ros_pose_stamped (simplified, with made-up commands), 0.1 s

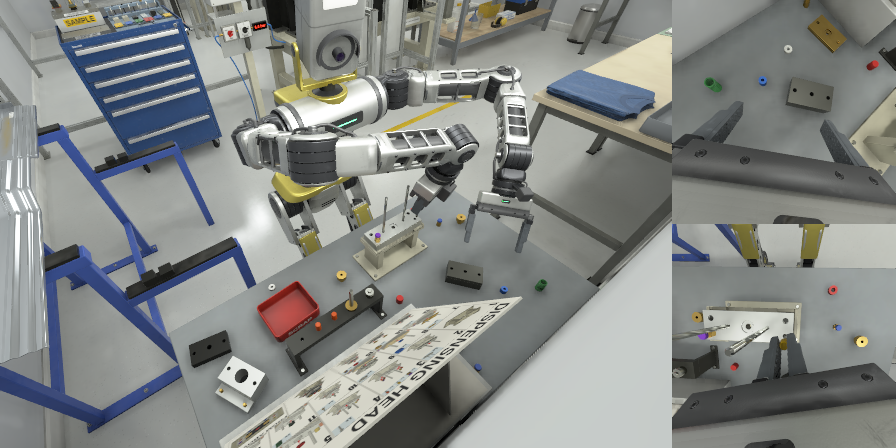R 353 46 153, -25 -6 -97, -24 97 0, 10. L 509 158 84, 35 -46 -82, -80 -60 0, 109. Base. Camera 722 -428 714, -58 36 -73, 57 82 -5
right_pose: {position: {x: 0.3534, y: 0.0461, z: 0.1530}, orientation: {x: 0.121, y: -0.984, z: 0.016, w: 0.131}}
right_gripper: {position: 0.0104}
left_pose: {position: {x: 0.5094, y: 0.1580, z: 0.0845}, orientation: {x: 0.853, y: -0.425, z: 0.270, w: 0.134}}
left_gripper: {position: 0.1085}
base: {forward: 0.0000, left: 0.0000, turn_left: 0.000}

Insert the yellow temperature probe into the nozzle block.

right_pose: {position: {x: 0.3513, y: 0.0454, z: 0.1521}, orientation: {x: 0.124, y: -0.984, z: 0.016, w: 0.130}}
right_gripper: {position: 0.0000}
left_pose: {position: {x: 0.5092, y: 0.1584, z: 0.0842}, orientation: {x: 0.854, y: -0.424, z: 0.270, w: 0.133}}
